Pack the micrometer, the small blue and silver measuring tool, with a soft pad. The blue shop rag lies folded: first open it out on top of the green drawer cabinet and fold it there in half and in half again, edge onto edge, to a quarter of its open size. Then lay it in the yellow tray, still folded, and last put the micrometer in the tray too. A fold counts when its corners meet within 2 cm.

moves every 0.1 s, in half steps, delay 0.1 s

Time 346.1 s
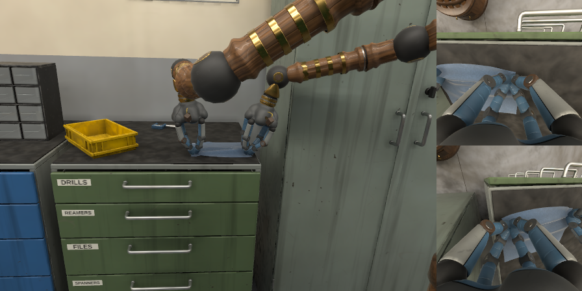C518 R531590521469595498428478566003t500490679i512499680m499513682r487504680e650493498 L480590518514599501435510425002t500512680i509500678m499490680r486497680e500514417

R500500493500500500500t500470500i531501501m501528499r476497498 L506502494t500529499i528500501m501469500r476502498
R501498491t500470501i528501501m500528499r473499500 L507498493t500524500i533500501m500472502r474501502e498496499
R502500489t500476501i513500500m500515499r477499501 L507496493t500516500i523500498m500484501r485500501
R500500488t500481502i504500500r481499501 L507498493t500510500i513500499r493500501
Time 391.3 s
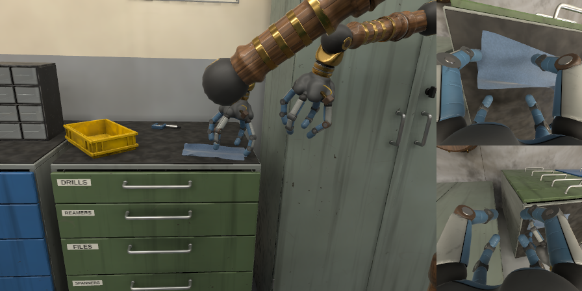C518 R566559491479595522428469562072t500454679i546500679m500546679r454500679e674472518 L511588531478597498444485419131t500574679i587500678m500424679r426500679e505517430

L499506502i495499502
L499506502i492499502
Li490499502
Li487499501
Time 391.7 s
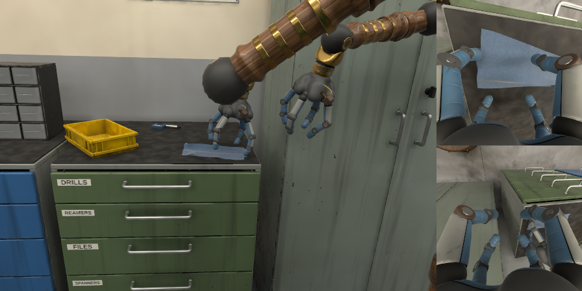C518 R566559491479595522428469562072t500454679i546500679m500546679r454500679e674472518 L511588531478598498443486419131t500574679i588500679m500424679r426500679e505517430

Li484499501
L498506499i484499501
Li486498501
Li489498500
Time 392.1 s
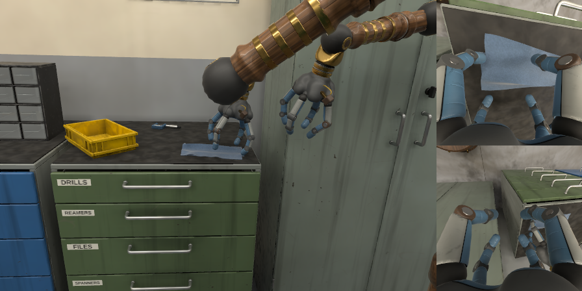C518 R566559491479595522428469562072t500454679i546500679m500546679r454500679e674472518 L510588531478597498443486419131t500574679i575500679m500424679r426500679e505517430

hold
hold
Li499499501
Li501499501
R495504501501500503500t500505500i495500500m500495500r506500500 L501494498i502500501
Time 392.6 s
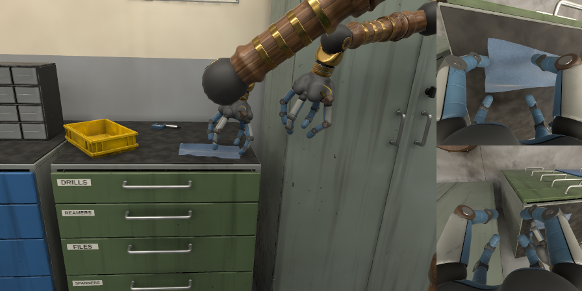C518 R566559491479595522428469562072t500454679i546500679m500546679r454500679e674472518 L510588531477597499444486419131t500574679i569499679m500424679r426500679e505517430

R479514511503500507500t500511500i490500500m500489500r511500500 L500474500i503500501
R467520520505500508500t500512500i488500500m500488500r513500500 L499464502499506502500i504500500
R463520522504500509500t500512500i488500500m500487500r513500500 L498472503496518500500i504501499e482470517
R464522520504500509500t500512500i488500500m500487500r513500500 L495484504491526499500
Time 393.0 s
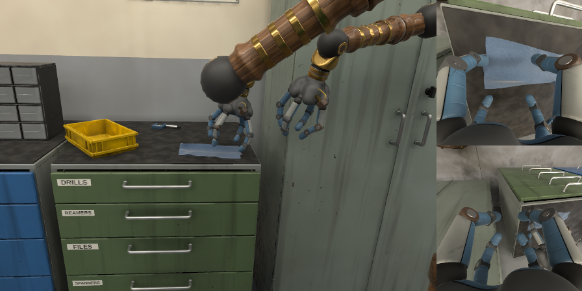C518 R560562494475594524430465562051t500465679i536500679m500536679r465500679e672476516 L510583532476597499440485421131t500575679i572499680m500424679r426500679e503514431

R464522520505498510500t500512500i488500500m500487500r514500500e485512491 L494490506489530498500
R466522521505498510500t500505500i488500500m500494499r507500499 L493492507488532497500i501500500
R465520523504500512500t500506500i494500500m500493499r506500499 L493492507488530497500i501500500
R463522522504500512500t500502499i498500498m500497498r504500498 L496494507490530496500
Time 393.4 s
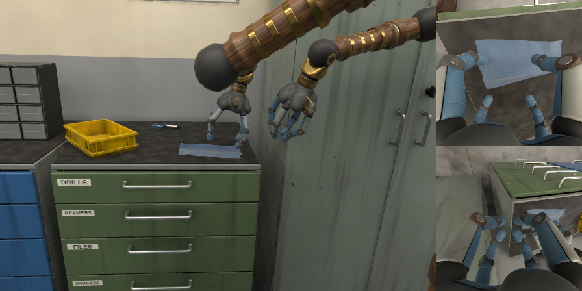C518 R551567500468591527432459560027t500477679i523500679m500523679r478500679e669479514 L508582534477597496424480439131t500575679i574500679m500424679r426500679e500507435

R464522520504498512500t500508497i491500495m500489495r512500495 L493494507490532496500
R464520520504498509500t500501499i498500499m500499499r502500499e482516487 L491494506489532498500
R465520523504500509500t500506497i491500496m500492496r507500496e481514486 L494492506489530498500
R465520523506500509500t500509495i486500493m500488493r512500493e475516483 L493494507490530496500
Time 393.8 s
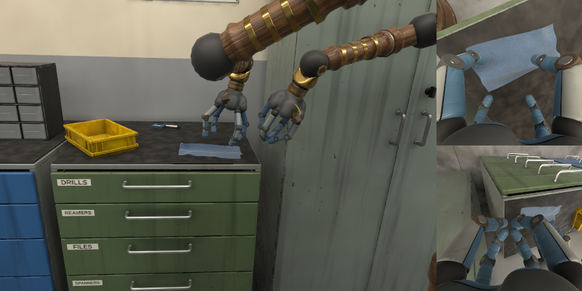C518 R542573505462588529434452559015t500482677i517500677m500517676r485500676e666483511 L506581535478597494411477461131t500575679i575500679m500424679r426500679e498502439

R465520523506500509500t500511494i484500491m500485491r515500491e474516482 L493494507490530496500
R464520525506500509500t500507496i490500494m500490494r510500494 L491494506489530498500
R464520525507500507500t500493504i509500505m500509505r491501505 L494494506489532498500
R465518526506500506500t500495503i506500504m500506504r494501504 L495494504492524498500
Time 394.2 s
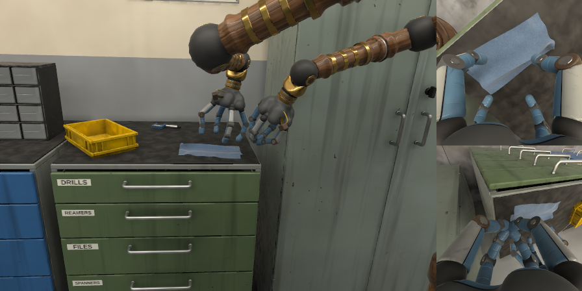C518 R533578511458585533437447557004t500487674i510500673m500511673r490499673e660486507 L504580538478597491404477486131t500575679i575500679m500424679r426500679e497497443

R467518524506500506500 L499496502497512498500
R465518526507502507500t500497502i505500503m500504503r495500503 L503496499
R464518525507500507500r496500502e464512471 L504496498
R472514518506500506500e470508477
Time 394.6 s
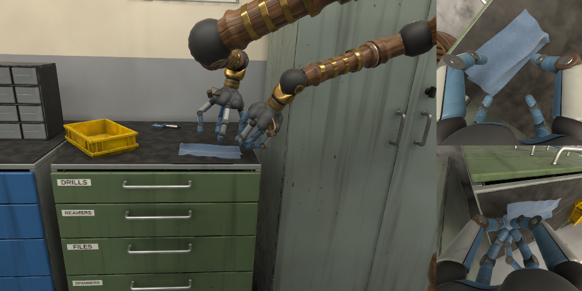C518 R525582518455581537439442554017t500482678i518500678m500518678r483500678e654489502 L503580538479597490403478495131t500575679i575500679m500424679r426500679e496496444

R489506507
hold
hold
hold
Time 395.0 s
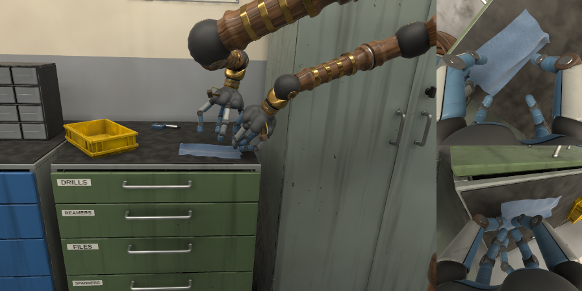C518 R522584520454580538440440553019t500480679i520500679m500520679r481500679e652490501 L503580538479597490403478495131t500575679i575500679m500424679r426500679e496496444

hold
hold
R499498497 L501500498
hold
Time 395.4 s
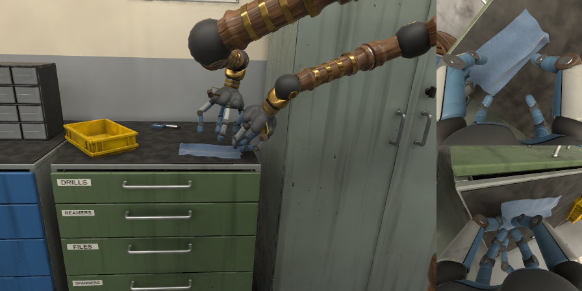C518 R522584520453580538441440553019t500480679i520500679m500520679r481500679e652490501 L503580538479597490403478495131t500575679i575500679m500424679r426500679e496496444

L503498499
R504498498
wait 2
R504504505 L501502494
R504510512 L502510489
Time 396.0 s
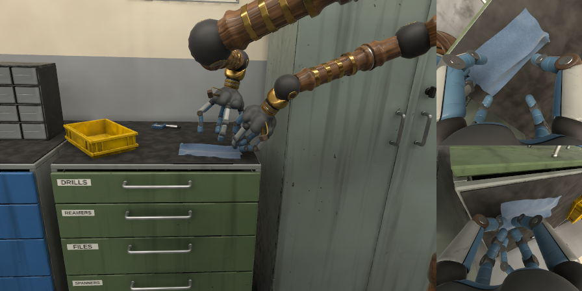C518 R522584520453580538441440553019t500480679i520500679m500520679r481500679e652490501 L503580538479597490403478495131t500575679i575500679m500424679r426500679e497496444

R504512512 L504514490
R505510510 L503514495
R504510505 L502514497
R503508499 L502514497
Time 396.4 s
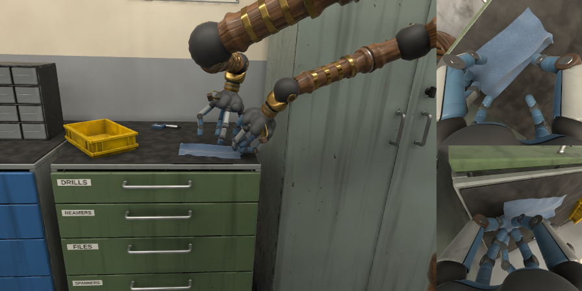C518 R522587523453580538440440553019t500480679i520500679m500520679r481500679e652492500 L503584537479597490403478495131t500575679i575500679m500424679r426500679e497498443

R502508497 L502510497
R504508498 L503508499
L503506499
L503504499
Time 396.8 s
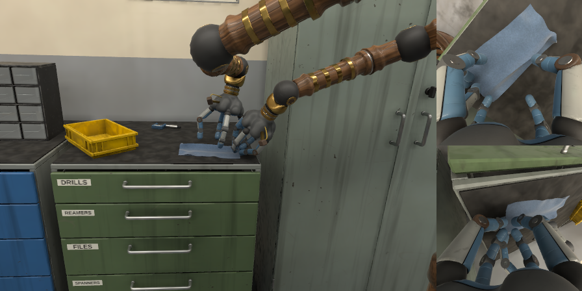C518 R522589523453580538441440553017t500483678i520500679m500520679r481500679e652493499 L503586537479597490403478495131t500575679i575500679m500424679r426500679e498499443

hold
Rt500496502 L502500497
hold
Rt500495502
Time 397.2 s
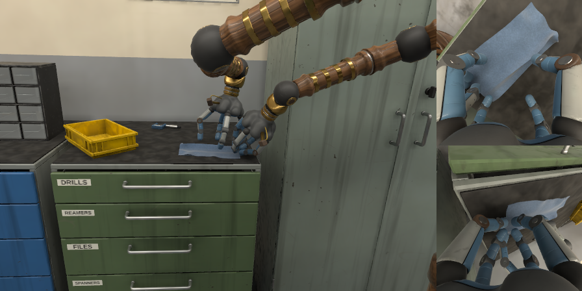C518 R522589523453580538441440553017t500483678i520500679m500520679r481500679e652493499 L503587537479597490402479495130t500575679i575500679m500425679r426500679e498500443

hold
Rt500495503 L501498505
Rt500494503 L501498514m501500500e506490525
L500500519
Rt500494503 L498498518
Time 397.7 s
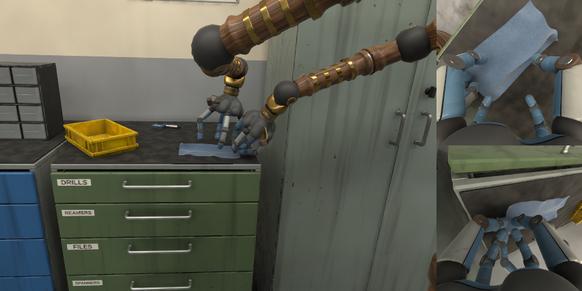C518 R522589523453580538441440553018t500482678i520500679m500520679r481500679e652493499 L503587539479597490402478495130t500575679i575500679m501425679r426500679e499498446

Rt500494503 L501498517m499500500
Rt500493503 L500498519m497500501
L498498518
Rt500493503 L500498516
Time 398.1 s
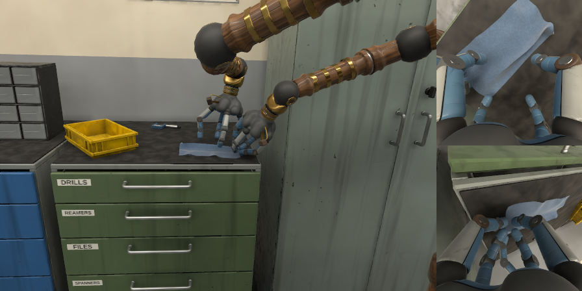C518 R522589523453580538441440553018t500482678i520500679m500520679r481500679e652493499 L502587544479597490402478495130t500575679i575500679m501425679r426500679e500498450

Rt500492503 L501498510m498500500
hold
Rt500492504
Rt500492504 L504498498m500499500
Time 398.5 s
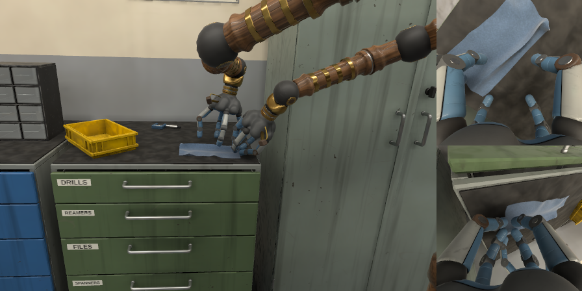C518 R522589523453580538441440553018t500481678i520500679m500520679r481500679e652493499 L502587546479597490403478495130t500575679i575500679m499426679r426500679e501497452

hold
Rt500492504
L501488498m501499499
L499470497
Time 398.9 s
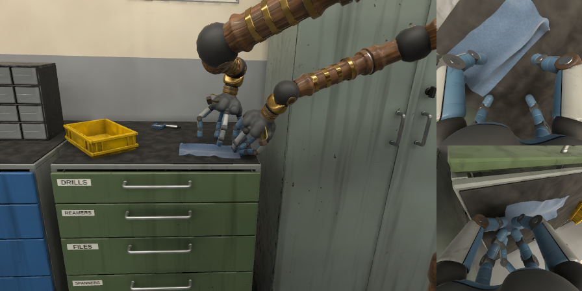C518 R522589523453580538441440553019t500481678i520500679m500520679r481500679e652493499 L502587546479597490403478495130t500575679i575500679m499425679r426500679e501497452

Rt500491504 L498464487m501500500
L500476469
L502488459
L502496454501500498500
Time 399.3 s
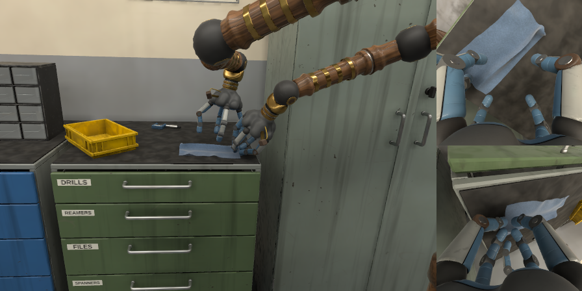C518 R522589523453580538441440553019t500481679i520500679m500520679r481500679e652493499 L502581542479597490403478495130t500575679i575500679m500425679r426500679e497496446

Rt500491504 L503502457
L503508464e494506475
L506514475e498506487
L505518484e501508494
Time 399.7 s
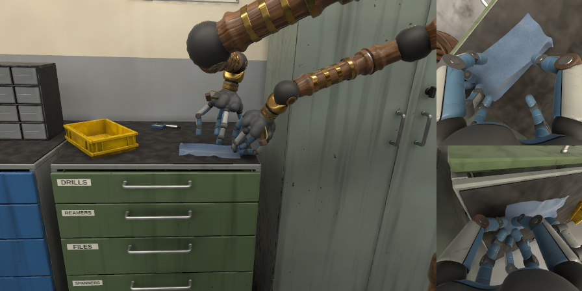C518 R522589523453580538441440553019t500481679i520500679m500520679r481500679e652493499 L502583534479597491402479495130t500575679i575500679m500425679r426500679e496498439

Rt500490504 L505518489
L504516493
L503512495
hold
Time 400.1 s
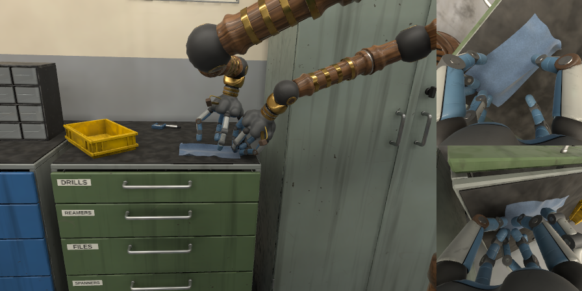C518 R522589523453580538441440553019t500481679i520500679m500520679r481500679e652493499 L503587532479597491402479495129t500575679i575500679m500426679r426500679e496500438

hold
L501502498502500501500
hold
hold
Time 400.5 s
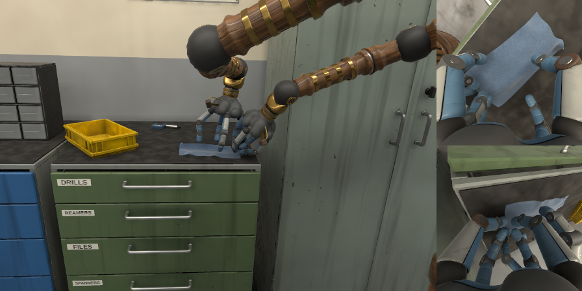C518 R522589523453580538441440553019t500481679i520500679m500520679r481500679e652493499 L503587532480598491402480494129t500575679i575500679m500426679r426500679e496500437

Lm500498500
L500500500
L500500507
L501500514m499498500
L500500516
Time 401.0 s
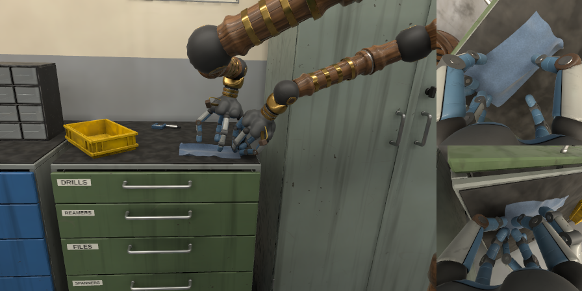C518 R522589523453580538441440553019t500481679i520500679m500520679r481500679e652493499 L503587533480598491402480495130t500575679i575500679m502426678r426500679e497500439

L501498514m496498501
L501498514
L500500516m496499501
L500500516
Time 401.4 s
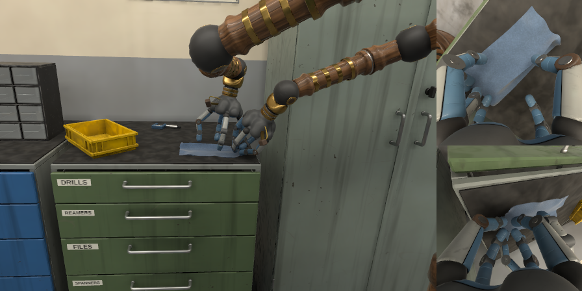C518 R522589523453580538441440553019t500481679i520500679m500520679r481500679e652493499 L502587536480598491402480495130t500575679i575500679m502425679r426500679e498499442

L501500514m495499500
L501500514
L499500513m494499500
hold
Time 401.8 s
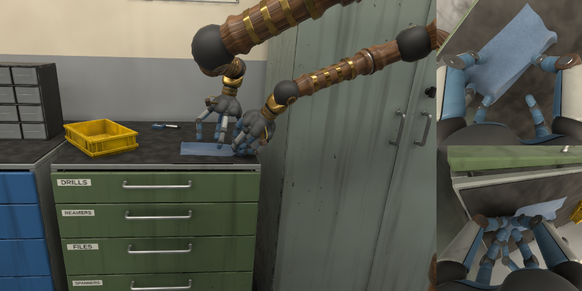C518 R522589523453580538441440553019t500481679i520500679m500520679r481500679e652493499 L502587540480598491402480495130t500575679i575500679m501425679r426500679e499499445

hold
hold
Rt500491503
Lm496498501
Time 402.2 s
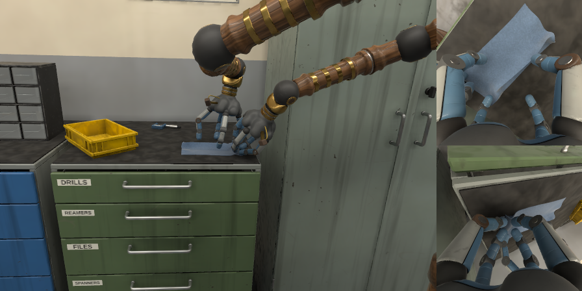C518 R522589523453580538441440553019t500480678i520500679m500520679r481500679e652493499 L502587540480598491402480495130t500575679i575500679m500425679r426500679e499499445

hold
L501500498502496501500
Rt500492504 L500502496504492498500
L500506493506490494500m497498500
L497508493505492491500
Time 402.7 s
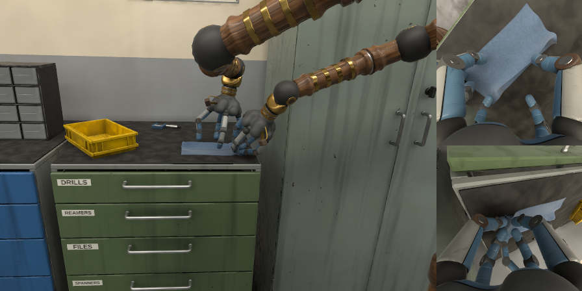C518 R522589523453580538441440553019t500481678i520500679m500520679r481500679e652493499 L502587540483598492402482492130t500575679i575500679m499425679r426500679e498500443

L498508496505498491500
L498508499505500491500
Rt500492504 L498508499504502490500m498498500
L499508502504504490500
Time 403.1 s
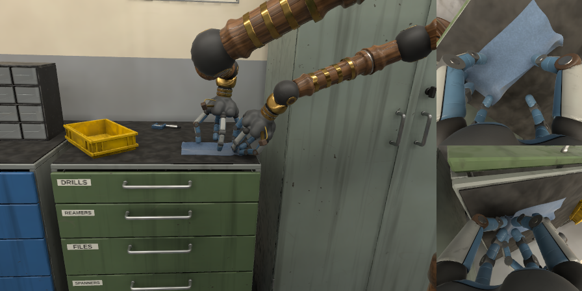C518 R522589523453580538441440553019t500481678i520500679m500520679r481500679e652493499 L501589540492600495401491490130t500575679i575500679m499425679r426500679e498502440

L499508502505506491500
Rt500492504 L499508502505506491500
L500508500504502493500
Lm498499500
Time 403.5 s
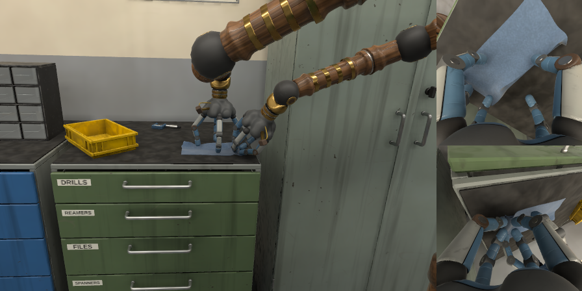C518 R522589523453580538441440553019t500481679i520500679m500520679r481500679e652493499 L501591540500600498400500495130t500575679i575500679m499425679r426500679e499504438

Lm499499500
L503502499499500502500
hold
Lt500501500
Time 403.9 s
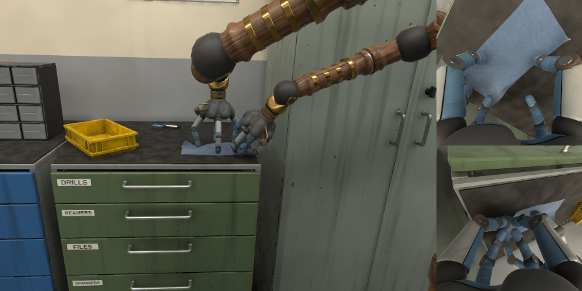C518 R522589523453580538441440553019t500481679i520500679m500520679r481500679e652493499 L501591540501600498400501495130t500574679i575500679m499425679r426500679e499504438

Lr499500500
R506500494
R514492492
R527480486t500493503e519488519 Lr498500500
R542468477e532482529 Lm499500501
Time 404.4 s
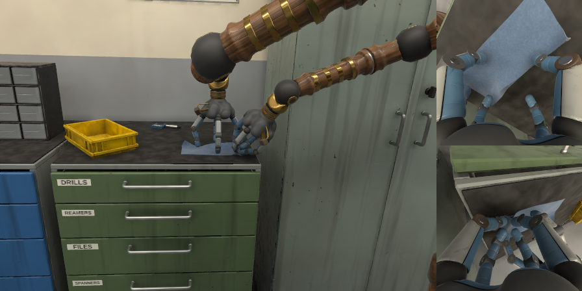C518 R524588522453580538441440553023t500477681i520500679m500520679r481500679e655492502 L501591540501600498400501495131t500575679i575500679m500424678r426500679e499504438

R552458469t500502499e543484533
R560452459t500506497e549484535
R565452455499500497500t500506497e546480533 L502494497m499501501
R566452454495500492500e537474527 L502478497t500500499e495486504
